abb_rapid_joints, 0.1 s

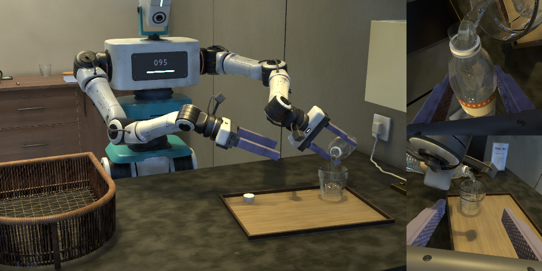R joints 49 -12 -24 62 -125 55 -43, 645 184 151, 39 85 -35, 91 -41 0, 96. L joints 87 24 -101 54 -138 101 7, 642 429 117, 14 83 -55, -33 -48 -81, 63. Torso joints 328. Camera 1841 -484 565, -90 34 -26, 36 93 0
T_ROB_R: MoveAbsJ [49.2,-11.8,-23.6,62.1,-125.1,55.2,-43.4], vmax, fine, tool0;
T_ROB_R: g_MoveTo 96.3;
T_ROB_L: MoveAbsJ [87.1,23.7,-100.9,54.4,-138.0,100.5,6.9], vmax, fine, tool0;
T_ROB_L: g_MoveTo 63.3;
Set_torso [328.1];

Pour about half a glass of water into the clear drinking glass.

T_ROB_R: MoveAbsJ [49.1,-11.8,-23.7,62.3,-125.1,55.2,-43.3], vmax, fine, tool0;
T_ROB_L: MoveAbsJ [87.2,23.0,-101.3,53.6,-138.1,101.1,5.9], vmax, fine, tool0;
T_ROB_L: g_MoveTo 53.5;
